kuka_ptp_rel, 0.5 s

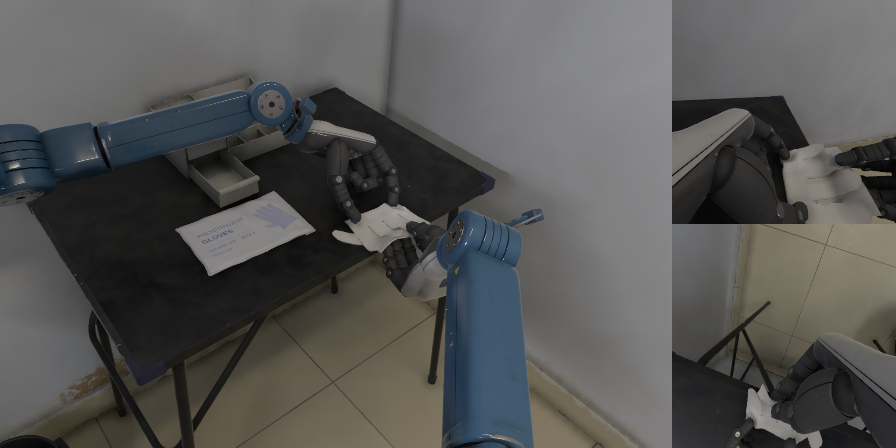R joints 48 16 -55 72 -113 57 -36, 869 109 20, 33 93 -18, -2 -19 -98, 0, tips 20 56 177, 30 74 179, 6 74 178, -17 70 172, -39 73 155. L joints 37 35 -32 78 69 -52 26, 867 224 17, -5 -64 -77, -100 1 6, 44, tips 23 -21 176, 30 -111 178, 9 -62 105, -14 -57 94, -31 -56 85. Torso joints 330. Camera 264 -392 683, 49 59 -64, 78 -63 2

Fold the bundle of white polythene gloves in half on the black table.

R: PTP_REL {A1 9.67, A2 -4.51, A3 -8.27, A4 -1.35, A5 -9.08, A6 14.98, A7 10.70}
L: PTP_REL {A1 -0.01, A2 0.02, A3 0.00, A4 0.05, A5 -0.02, A6 0.00, A7 0.04}
